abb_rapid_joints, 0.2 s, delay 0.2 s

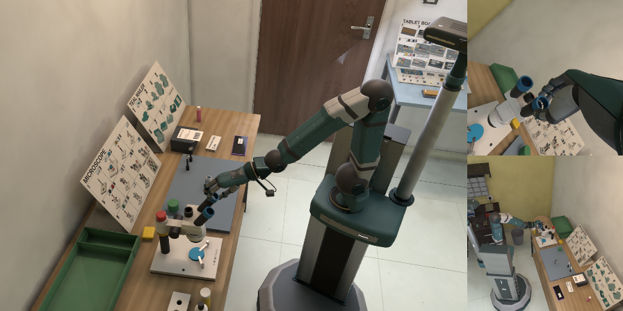R joints 51 -5 141 -21 -12, 370 -366 324, 21 -45 -87, 68 -57 46, 26, tips 15 26 124, 24 66 125, 5 67 125. Torso joints 660. Base. Camera 1155 125 1321, -66 -36 -66, -51 86 4
MoveAbsJ [50.6,-4.7,140.7,-21.5,-12.2], vmax, fine, tool0;
g_MoveTo 25.9;
Set_thumb [14.9,25.6,124.1];
Set_index [23.8,66.4,125.0];
Set_middle [5.1,66.7,124.7];
Set_torso [659.8];
Set_base [0.0,0.0,0.0];

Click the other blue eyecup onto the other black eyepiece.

MoveAbsJ [50.7,-3.5,140.4,-22.3,-12.3], vmax, fine, tool0;
g_MoveTo 11.3;
Set_thumb [15.9,50.6,116.1];
Set_index [21.8,53.0,121.1];
Set_middle [6.1,55.7,120.7];
